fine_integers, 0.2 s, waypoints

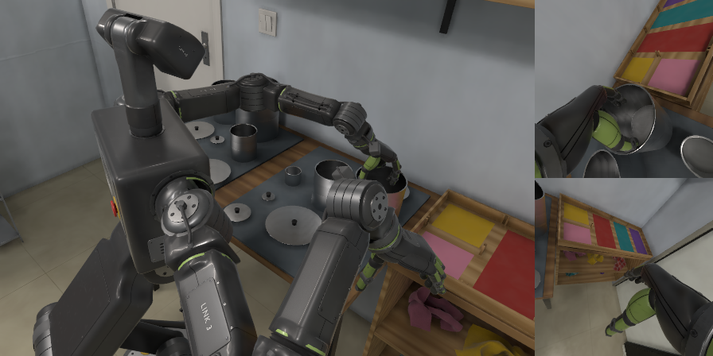R 311 -428 1070, 0 0 -100, 96 -29 0, 96, tips 15 -12 123, 21 106 124, 4 106 125, -13 107 122, -28 104 102. L 587 -83 961, 0 0 -100, -98 20 0, 73, tips 15 -3 124, 24 -90 125, 6 -91 125, -10 -40 66, -22 -39 60. Base. Camera -101 -727 1611, 39 71 -59, 89 -46 2
31140,-42792,106994,-25244,-18637,-16,9600,1496,-1196,12309,2111,10565,12424,395,10618,12530,-1254,10668,12163,-2815,10436,10223,58689,-8319,96054,19831,-24350,-13,7255,1519,-297,12434,2358,-9022,12536,638,-9082,12536,-1015,-4026,6610,-2165,-3878,5999,0,0,0

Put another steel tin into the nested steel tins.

31134,-42811,106991,-25247,-18640,-19,9600,1493,-1193,12310,2112,10562,12425,393,10616,12531,-1256,10666,12164,-2816,10434,10224,58679,-8359,95555,19827,-24355,-4,7270,1532,-268,12432,2354,-9040,12534,634,-9100,12538,-1019,-4035,6591,-2140,-3877,5995,2,-21,-4
